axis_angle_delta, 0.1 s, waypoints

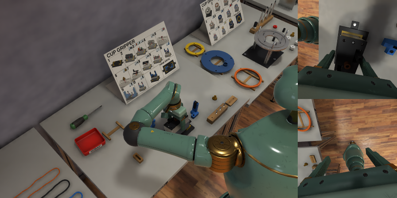R 330 -359 233, 0 0 -100, -77 -64 0, 110. L 405 267 63, -20 -11 -97, 85 48 -23, 74. Base. Camera -325 598 1184, 62 -17 -76, -26 -97 0

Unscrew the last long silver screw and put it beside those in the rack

right position: 0.0 0.0 0.0; rotation: -0.04 1.00 -0.08 0.2
left position: -0.1 -0.1 -0.7; rotation: -0.57 -0.79 0.24 0.1
base: 0.0 0.0 0.1
